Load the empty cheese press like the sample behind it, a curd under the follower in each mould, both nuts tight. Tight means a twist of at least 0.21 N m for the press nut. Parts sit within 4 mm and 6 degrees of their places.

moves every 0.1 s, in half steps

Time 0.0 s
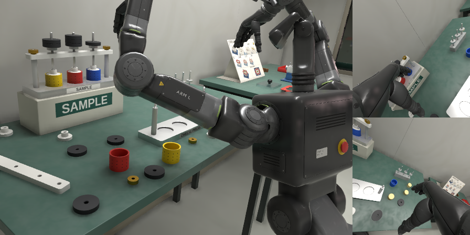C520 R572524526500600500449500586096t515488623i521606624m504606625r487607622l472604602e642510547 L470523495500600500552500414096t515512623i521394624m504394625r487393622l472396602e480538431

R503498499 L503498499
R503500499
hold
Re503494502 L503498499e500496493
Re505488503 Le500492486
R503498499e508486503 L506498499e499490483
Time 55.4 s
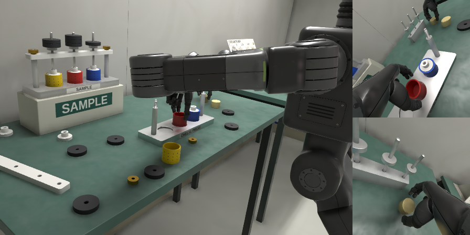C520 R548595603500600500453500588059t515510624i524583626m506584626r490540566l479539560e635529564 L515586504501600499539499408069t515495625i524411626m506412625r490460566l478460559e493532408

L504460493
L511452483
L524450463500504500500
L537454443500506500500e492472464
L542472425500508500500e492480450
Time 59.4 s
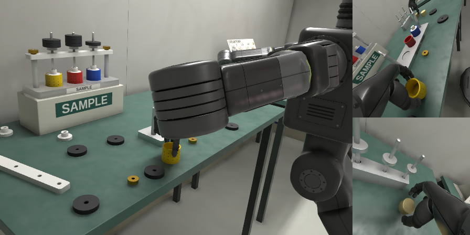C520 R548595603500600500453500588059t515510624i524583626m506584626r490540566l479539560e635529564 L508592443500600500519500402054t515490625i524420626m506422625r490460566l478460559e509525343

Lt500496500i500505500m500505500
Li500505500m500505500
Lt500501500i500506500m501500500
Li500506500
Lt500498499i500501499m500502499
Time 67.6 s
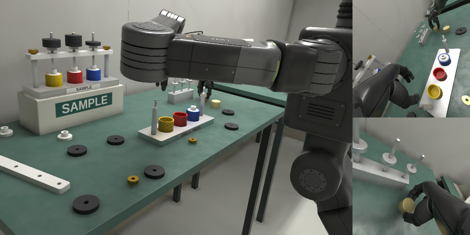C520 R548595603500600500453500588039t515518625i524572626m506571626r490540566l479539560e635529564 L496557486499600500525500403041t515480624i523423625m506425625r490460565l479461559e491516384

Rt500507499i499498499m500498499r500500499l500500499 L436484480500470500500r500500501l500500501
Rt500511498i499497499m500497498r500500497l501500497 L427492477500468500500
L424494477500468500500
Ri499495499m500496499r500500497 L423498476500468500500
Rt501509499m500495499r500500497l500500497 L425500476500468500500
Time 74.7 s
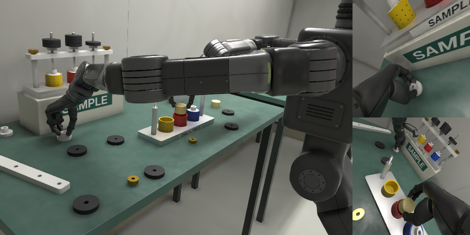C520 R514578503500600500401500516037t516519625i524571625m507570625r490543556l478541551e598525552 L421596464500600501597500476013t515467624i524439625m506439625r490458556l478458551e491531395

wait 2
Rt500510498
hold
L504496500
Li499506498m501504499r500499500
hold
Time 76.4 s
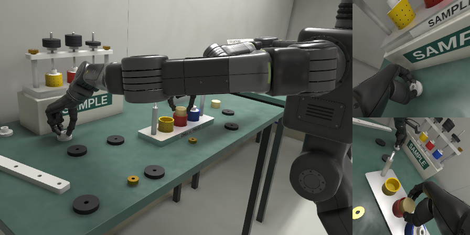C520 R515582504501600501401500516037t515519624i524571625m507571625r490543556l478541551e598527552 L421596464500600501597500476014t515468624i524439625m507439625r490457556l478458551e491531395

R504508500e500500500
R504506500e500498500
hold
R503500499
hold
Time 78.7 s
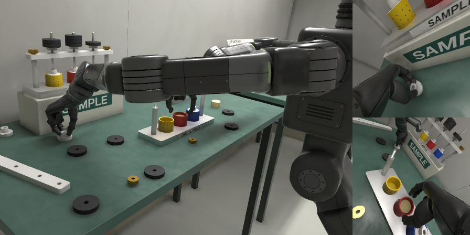C520 R515583504501600501401500516057t515511624i523583626m507583625r490541565l479539559e598527552 L421596464500600501597500476014t515468624i524439625m507440625r490457556l478458551e491531395

R503492499
R503484499r500500501
R504470500
R503454502
R503434502
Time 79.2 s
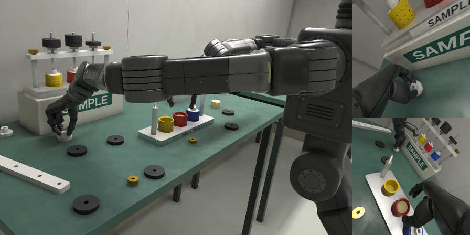C520 R515576504500600501401500516057t515511624i523583626m507583625r490540566l479540559e598524553 L421596464500600501597500476014t515468624i524439625m507440625r490457556l478458551e491531395

R503418502
R510412511e510448507
R515414524e521450511
R525424542e540458519
R537442560499502502500
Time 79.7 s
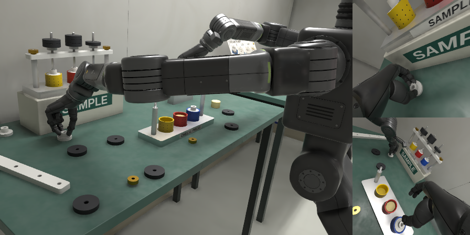C520 R518557508500600501401500516057t515511624i523583626m507583625r490540566l479540559e603512555 L421596464500600501597500476014t515468624i524439625m507440625r490457556l478458551e491531395

R547464575
R552486581500504500500
R549494582
R549498582500502500500
R552498586500502500500
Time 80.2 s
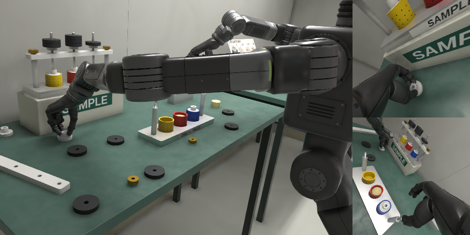C520 R530553529499600501402499518057t515511624i523583626m507583625r490540566l479540559e623513563 L421596464500600501597500476014t516468624i524439625m507440625r490457556l478458551e492531395

R550498585500504500500 Lt500491497
R550496585e571502508
R552496586e571500505
R552494586500502500500e565504502
R551498583498504499500e560508499
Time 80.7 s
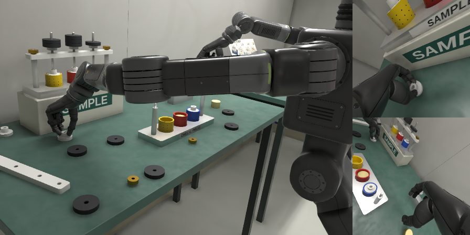C520 R544552554499600500402499521057t515511624i523583626m507583625r490540566l479540559e643515565 L421596464500600501597500476014t515468624i524440625m507440625r490457556l478458551e491532395

R549498582500504500500
R549504582
R548514581501504498500
R545518577
R539538568500502500500
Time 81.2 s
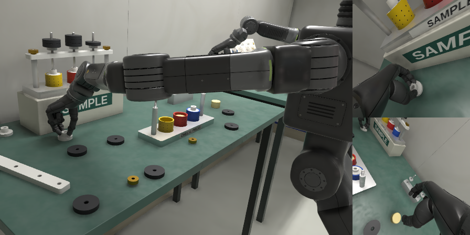C520 R555555574500600500403500523057t515511624i523583626m507583625r490540566l479540559e656517563 L421596464500600501597500476014t515468624i524440625m507440625r490457556l478458551e492531395

R530562553500502500500
R519580534
R508586517
R504588505e500518500
R501584498
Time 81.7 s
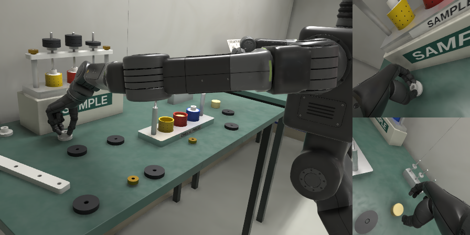C520 R559578582500600500403500524057t515511624i523583626m507583625r490540566l479540559e660523563 L421596464500600501597500476014t515468624i524440625m507440625r490457556l478458551e491531395

R502572497
R502562497
R504554498
R503542499
R502530501
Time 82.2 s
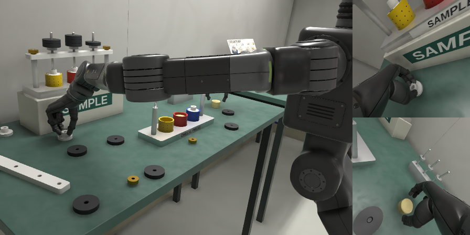C520 R560593582500600500403500524057t515511624i523583626m507583625r490540566l479540559e659527563 L421596464500600501597500476014t515468624i524440625m507440625r490457556l478458551e491531395

R501518498
R501508498
R501502498
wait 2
Rt500503500i500498500m500497500
Rt500505500i500495500m500495500
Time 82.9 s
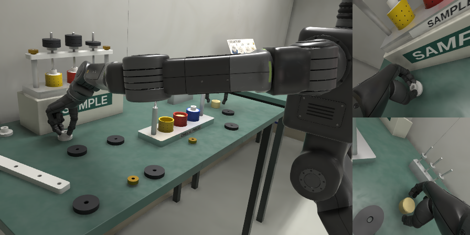C520 R560595582500600500403500524056t515511624i523582626m507582625r490540566l479540559e658528563 L421596464500600501597500476014t515468624i524440625m507440625r490457556l478458551e491531395

Rt500505500
Rt500505500i500495500m500495500
Rt500504500i500495500m500495500
Rt500504500i500495500m500495500
Rt500504500i500494500m500495500
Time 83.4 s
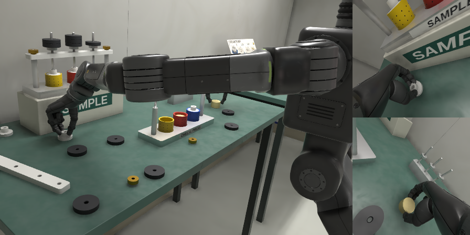C520 R560595582500600500403500524041t515518624i523574626m507574625r490540566l479540559e658528563 L421596464500600501597500476014t515468624i524440625m507440625r490457556l478458551e491531395

Rt500504500i500494500m500495500
Rt500499500i500499500m500498500
Rt500505499i500498499r500500499
Rt501510498i500496499m499498499r500500497l500500498
hold
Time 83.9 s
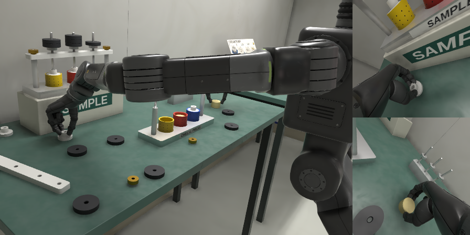C520 R560595582500600500403500524039t515518624i524572625m507572625r490540566l479540559e658528563 L421596464500600501597500476014t515468624i524440625m507440625r490457556l478458551e491531395

Rt501510499i499495499m500496499r500500497l501500497
Rt501509499i499494499r500500497
Rr500500497l501501498
Rr500500497l500500498
hold
R501496498r500500497l500500498
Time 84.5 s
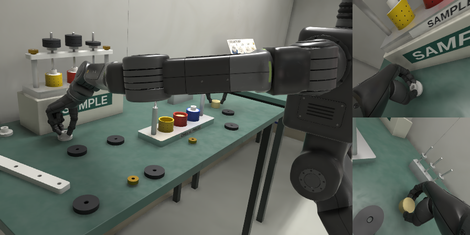C520 R560595582500600500403500524037t515520624i524572626m506572625r490540560l479540554e658528563 L421596464500600501597500476014t515468624i524440625m507440625r490457556l478458551e491531395

R501488498
R499476497r500501498l500501498
R499458497
R499442497
R501424498r499501499l500501499
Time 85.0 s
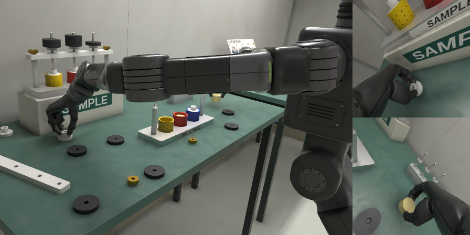C520 R559587582500600500403500524037t515520624i524572626m506572625r491541557l479541552e659526563 L421596464500600501597500476014t515468624i524440625m507440625r490457556l478458551e491531395

R503412499e507470500
R502404501
R498400496r500501499
R495402490
R489404481
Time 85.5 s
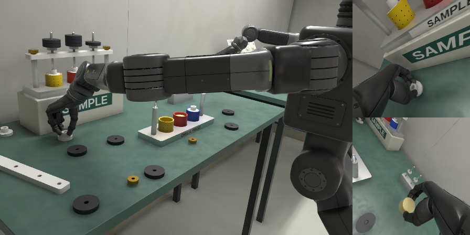C520 R559561581500600500403500524037t515520624i524572626m506572625r490542556l478542551e660519563 L421596464500600501597500476014t515468624i524440625m507440625r490457556l478458551e492531395

R480418461500498500500
R470434440500496500500
R461460425500496500500e462480507
R453478417500496500500e453482506
R452494416500496500500e449490505
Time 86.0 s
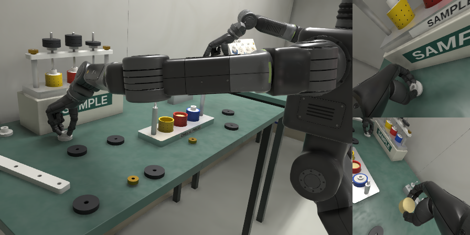C520 R549549564500600500402500521037t515520624i524572626m506572625r490542556l478542551e651515564 L421596464500600501597500476014t515468624i524440625m507440625r490457556l478458551e491531395

R452496416500494500500e447492504
R453502415e441494502
R450498415500496500500e438492500
R451498414499496502500e431490496
R451500414499494502500
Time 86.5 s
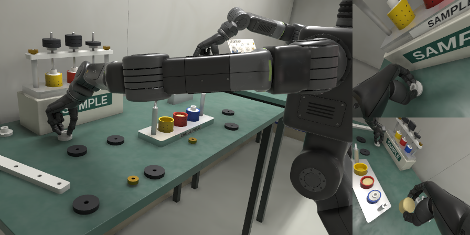C520 R536549542500600500401500517037t515520624i524572626m506572625r490542556l478542551e635512564 L421596464500600501597500476014t515468624i524440625m507440625r490457556l478458551e491531395

R451500414
R451500414500496500500
R453498415500496500500
R451496414500494500500e419484474
R452494416 Le499502502
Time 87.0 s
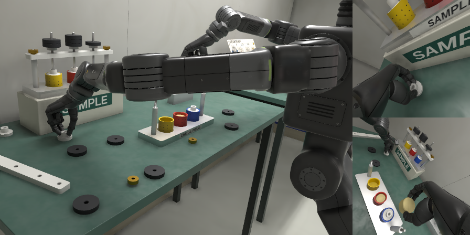C520 R522549520500600500401500513037t515520624i524572626m506572625r490542556l478542551e615510560 L421596464500600501597500476014t515468624i524440625m507440625r490457556l478458551e492530395

R451492414499496502500 Lt501491498m499505497
R453498417499496502500e422494462
R452492416501494503500e426486457
R454504416e428492453
R456514417500496500500e430502450
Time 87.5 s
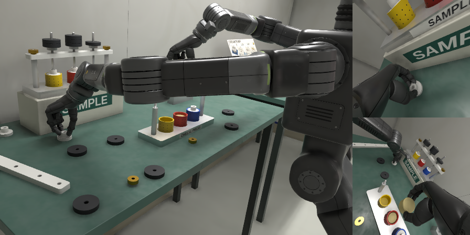C520 R509550497500600500400500509037t515520624i524572626m506572625r490542556l478542551e595507549 L421596464500600501597500476013t515468624i524440625m506440624r490457556l478458551e491532395

R463538428500496500500e439516454
R469560444499496502500e451530461
R480574468
R490574486
R498568496
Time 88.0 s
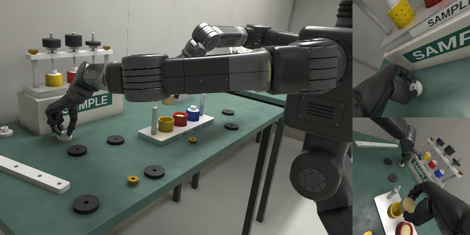C520 R502567487500600500400500507037t515520624i524572626m506572625r490542556l478542551e584515541 L421596464500600501597500476013t515468624i524440625m506440624r490457556l478458551e491531395

R503560499
R503546502
R503536502
R504526500
R504516500
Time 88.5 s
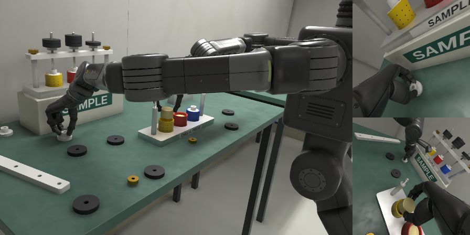C520 R502578487500600500400500507037t515520624i524572626m506572625r490542556l478542551e584523541 L421596464500600501597500476013t515468624i524440625m506440624r490457556l478458551e491531395

hold
hold
R503498499 Lm500504499
hold
hold
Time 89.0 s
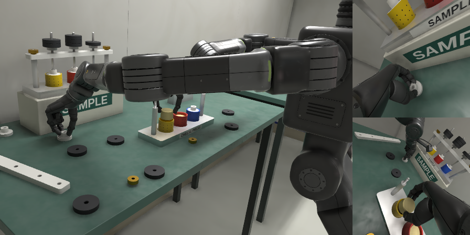C520 R502578487500600500400500507037t515520624i524572626m506572625r490542556l478542551e584524541 L421596464500600501597500476013t515468624i524440625m506440625r490457556l478458551e491531395

R503500502502500501500
R503504502e497494498
R504506500e497496498
R503506499
R503508499
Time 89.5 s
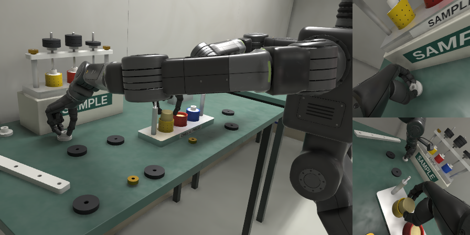C520 R502580487499600500400499507037t515520624i524572626m506572625r490542556l478542551e584523541 L421596464500600501597500476013t515468624i524440625m506440625r490457556l478458551e491531395

R503510499
R503510499
R503510499
R504508500
R504504500
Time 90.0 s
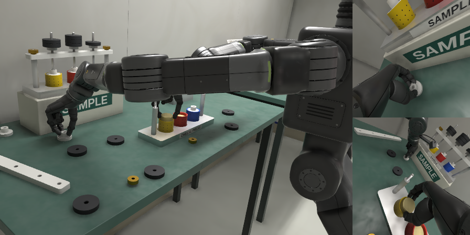C520 R502583487499600500400499507037t515520624i524572626m506572625r490542556l478542551e584525541 L421596464500600501597500476013t515468624i524440625m506440625r490457556l478458551e491531395

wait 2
Rt501508499
Rt500504500i499497500m500498500
Rt500499500i500501500m500501500
hold
Rt500499500i500502500m500502500
Rt500498500i500502500m500502500
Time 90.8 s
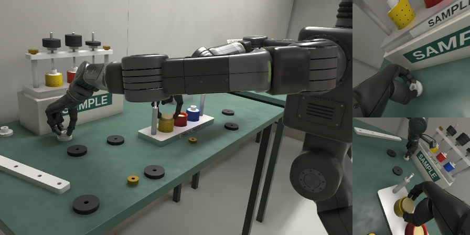C520 R502583487499600500400499507041t515518625i524574626m506573625r490542556l478542551e584525541 L421596464500600501597500476013t515468624i524440625m506440625r490457556l478458551e491531395

Rt500497500i500503500m500504500
Ri500505500m500505500r500498503l500499503
Rr500498506
Ri500502500r500498506l501498506 Lt500491498
Rr500500503
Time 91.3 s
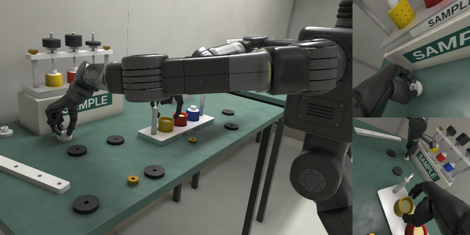C520 R502583487499600500400499507048t515515625i524578626m507578625r490540561l478540555e584525541 L421596464500600501597500476013t515468624i524440625m506440625r490457556l478458551e491531395

Rr500500502l500500503
Rr500500502l500500502
Rr500500502
Rr500500502
Rr500500502l500500501
R503494499
R503484499
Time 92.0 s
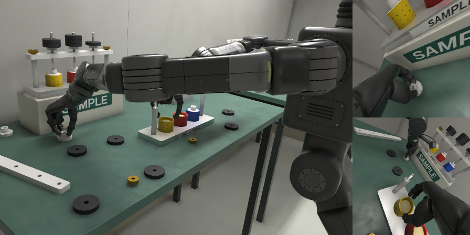C520 R503583487499600500400499507049t515515625i524578626m507578625r490540566l478539559e584525541 L421596464500600501597500476013t515468625i524440625m506440625r490457556l478458551e491531395

R503468499
R503454499
R503438499
R503422499
R506412502e502446501 L503490499
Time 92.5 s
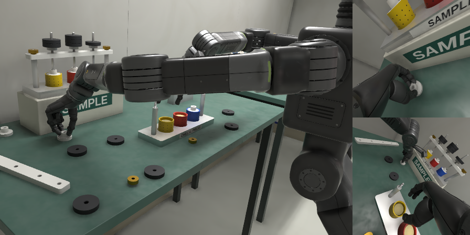C520 R502568487499600500400499507049t515515625i524578626m507579625r490540566l478540559e584519541 L421596464500600501597500476013t515468625i524440625m506440625r490457556l478458551e491531395

R510408507 L504482498
R521410519 L508468495
R535418530501502498500 L509454497
R551432543501506498500 L512436496
R562448552500508500500 L514422497
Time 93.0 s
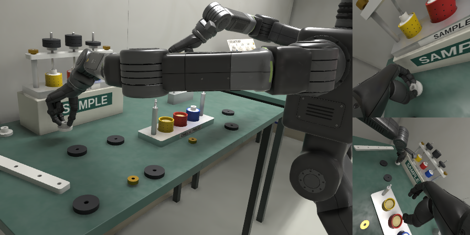C520 R511547494499600501400499510049t515515625i524578626m507579625r490540566l478540559e591507546 L423585463500600501597500476013t515468625i524440625m506440625r490457556l478458551e491527392

R567466558500508500500e565482542 L523416501500502500500e497482491
R571478560500508500500e573488542 L537416505498504499500e500462481
R572482558498508499500 L553426513500510500500
R573484557498506499500 L566440519500518500500
R572480558500506500500 L577452528500522500500
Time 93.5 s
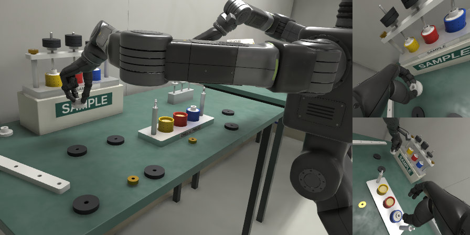C520 R527542508499600500401499516049t515515625i524578626m507579625r490540566l478540559e610505557 L433568465500600501595501469013t515468625i524440625m506440625r490457556l478458551e491519386

R572484558501508498500 L582462532498522499500
R572484558501508498500 L586466537498520499500
R570484557499508497500e583498518 L586468537500520500500e500482500
R570484557498508499500e588500514 L586466537500522500500
R575482558500508500500e593506510 L587466535501522498500
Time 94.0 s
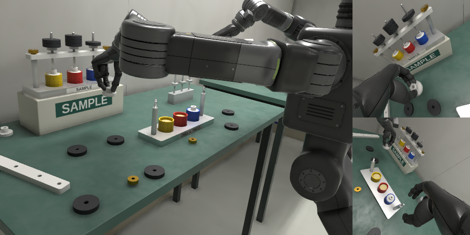C520 R547538525499600500403499523049t515515625i524578626m507579625r490540566l478540559e633505563 L457558475499600500586501450013t515468625i524440625m506440625r490457556l478458551e491515384

R575482558500506500500e592510505 L585466534501520498500
R574486559501506498500e589510498 L586470532498520499500
R566484557501506498500 L585470534500522500500
R559486548498506499500 L584480535501522498500i498505498m501503499
R551484543500506500500 L583484537501522498500
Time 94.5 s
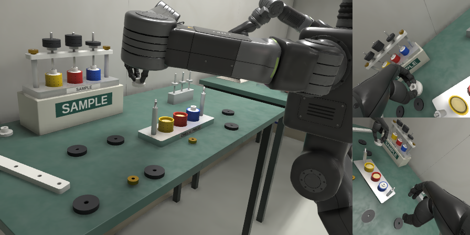C520 R564534539499600500404499529049t515515625i524578626m506579625r490540566l478540559e656508563 L479552485500600501575501434014t515468625i524440625m506440625r490457556l478458551e491512389

R546490539500506500500 L588492538498522499500
R539492532 L588500538498520499500
R530492524501504498500 L586504537500520500500
R521492519 L586508537500522500500e502496544
R512494510 L585514538501522498500e503498547
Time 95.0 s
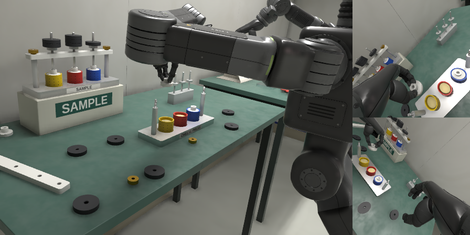C520 R572533547500600500405500532049t515515625i524578626m506579625r490540566l478540559e667510560 L499552494500600500563500422014t515468625i523440625m507440625r490457556l478458551e491511400

R507496504 L577528536501520498500
L564548530500518500500
L545556522500514500500
L528568511501506498500
L512566503
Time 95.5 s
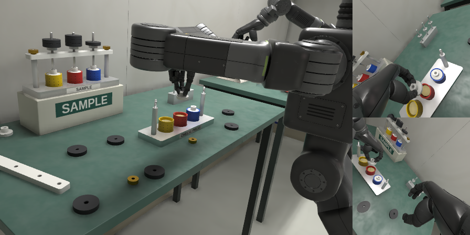C520 R573533548500600501405500532049t515515625i524578626m507579625r490540566l478540559e667511560 L515567502501600500552500414014t515468625i523440625m507440625r490457556l478458551e492517410

L504560500
L499548497e502520504
L499538497
L498526496
L499520497
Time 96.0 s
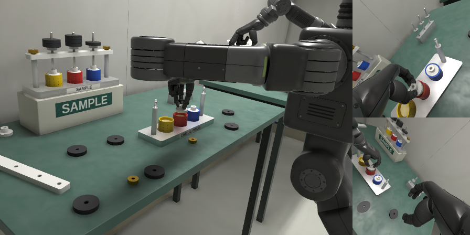C520 R573533548500600501405500532049t515515625i524578626m506579625r490540566l478540559e667511560 L515578502501600500552500414014t515468625i523440625m507440625r490457556l478458551e492523410

L499510497
hold
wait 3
L499498497
R499498494 L496500495
hold
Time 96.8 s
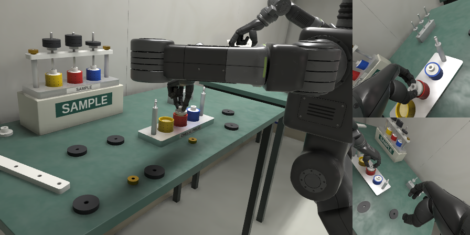C520 R573533547500600500405500532049t515515625i524578626m506579625r490540566l478540559e667511560 L514579502501600500552500414014t515468625i523440625m507440625r490457556l478458551e492525410

hold
hold
L501498498499500502500t501490497i499504499m499504498
L500500500496500502500
L500504504493500503500
L501506503
